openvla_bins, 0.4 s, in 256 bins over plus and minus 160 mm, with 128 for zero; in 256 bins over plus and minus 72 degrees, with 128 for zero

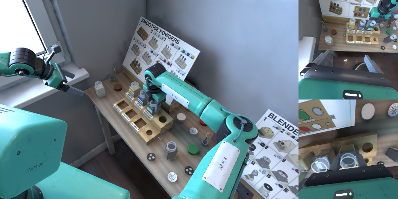R 21 34 931, -2 66 75, 63 59 -50, 46. L -305 -64 791, 51 28 81, 53 64 -55, 110. Base. Camera 1624, 2 -66 -75

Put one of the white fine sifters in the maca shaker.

127 128 128 128 128 128 136 128 128 128 128 128 128 255 128 128 128
